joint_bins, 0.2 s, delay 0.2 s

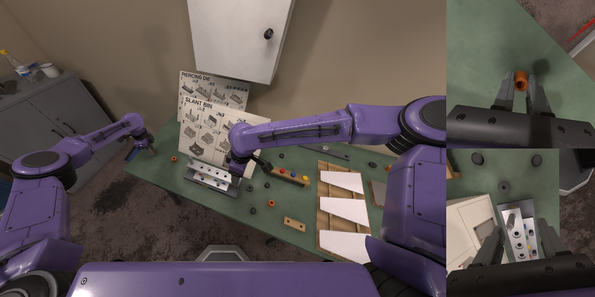R joints 116 28 63 116 -51 -81 35, 401 -57 159, 0 0 -100, -92 38 0, 56. L joints 86 43 68 55 -55 -80 -49, 613 392 24, 0 0 -100, 99 13 0, 23. Torso joints 783. Base. Head 0 52. Camera 125 0 672, 62 0 -79, 0 -100 0

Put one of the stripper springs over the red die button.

128 128 128 128 128 128 128 152 132 130 127 132 129 125 131 1 128 128 128 128 128 128
